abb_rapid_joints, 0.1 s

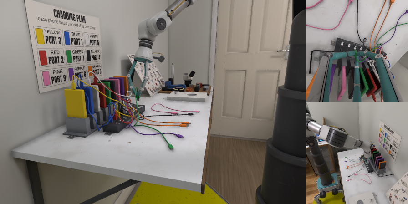R joints 84 54 -122 102 82 -38 -31, 548 -245 103, 11 27 -96, 13 95 28, 1, tips 0 -13 198, 4 1 198, -3 1 198. Torso joints 514. Base. Camera 214 562 286, 30 -92 -25, -95 -30 -2
MoveAbsJ [83.7,53.7,-122.3,102.5,82.1,-38.1,-31.2], vmax, fine, tool0;
g_MoveTo 0.5;
Set_thumb [0.0,-13.4,197.5];
Set_index [3.6,1.2,198.4];
Set_middle [-2.5,1.4,198.4];
Set_torso [514.1];
Set_base [0.0,0.0,0.0];

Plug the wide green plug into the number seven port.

MoveAbsJ [82.1,50.0,-121.0,96.1,87.5,-38.2,-39.8], vmax, fine, tool0;
g_MoveTo 68.9;
Set_thumb [0.0,25.7,179.2];
Set_index [-42.2,-24.3,165.9];
Set_middle [42.1,-24.3,166.4];
